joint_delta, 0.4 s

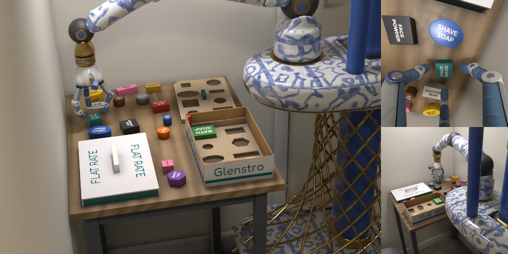R joints 10 71 10 48 -10 62 16, 687 -65 58, 0 1 -100, 95 -30 0, 67, tips 0 -41 147, 36 21 146, -36 21 147. Torso joints 594. Base. Camera 656 1690 959, -13 -86 -50, -98 18 -5

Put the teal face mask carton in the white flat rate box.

R498521497500499477501490t500505500i496498500m504497500 B500500500
